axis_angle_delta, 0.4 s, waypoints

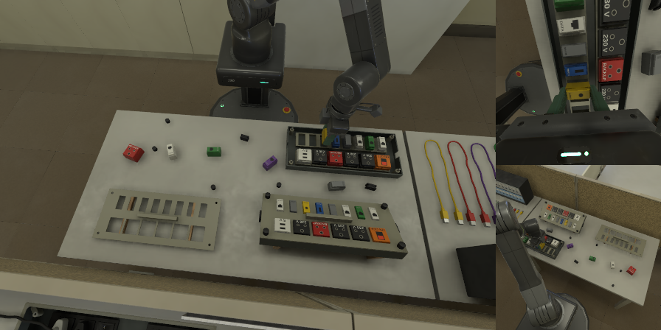R 418 277 777, 0 0 -100, 100 -1 0, 44. Base. Camera 843 76 1430, -41 -6 -91, -10 99 -2

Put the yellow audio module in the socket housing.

position: 0.0 0.0 -1.0; gripper: 3.2
base: 0.0 0.0 0.0
